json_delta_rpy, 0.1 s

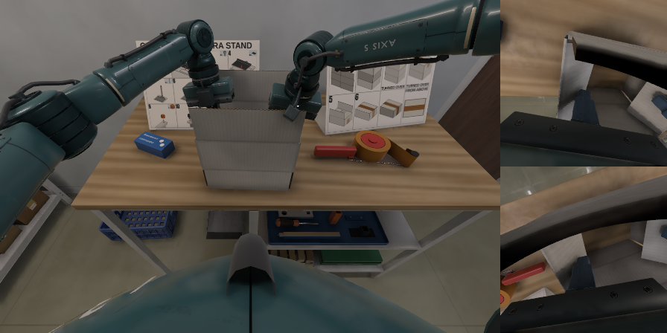R 551 -85 1007, 18 16 -97, 8 98 17, 0. L 558 84 1008, -18 -16 -97, -8 -98 17, 0. Base. Head 0 48. Camera 108 0 1353, 67 0 -74, 0 -100 0

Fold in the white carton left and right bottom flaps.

{"right": {"position": {"x": 0.3, "y": 3.1, "z": 4.3}, "rotation": {"roll": 0.9, "pitch": -0.2, "yaw": 0.0}}, "left": {"position": {"x": 0.1, "y": -2.8, "z": 4.0}, "rotation": {"roll": -0.8, "pitch": 0.3, "yaw": 0.0}, "grip": 0.01}}
